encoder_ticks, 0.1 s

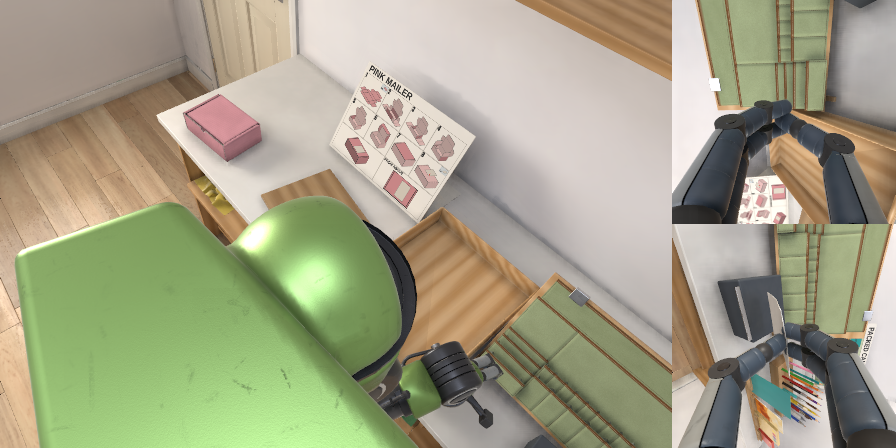R joints -39 -21 128 -5 -95 21, 393 -36 197, 75 22 -62, 59 18 79, 0, tips 0 -5 144, 12 7 146, -12 7 146. L joints -6 -24 129 -2 -89 5, 446 198 205, 83 0 -56, -56 1 -83, 0, tips 0 -1 142, 12 -1 144, -12 0 145. Torso joints 731. Base. Camera 7 76 1089, 31 52 -80, 88 -47 4
1608,1806,3501,1995,962,2293,0,0,-5,144,12,7,146,-12,7,146,1983,1771,3519,2029,1039,2106,0,0,-1,142,12,-1,144,-12,0,145,731,0,0,2048

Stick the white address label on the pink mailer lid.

1608,1806,3501,1995,962,2293,0,0,5,138,12,-6,140,-12,-4,141,1983,1771,3518,2029,1039,2106,0,0,-20,129,12,16,135,-12,18,134,731,0,0,2048
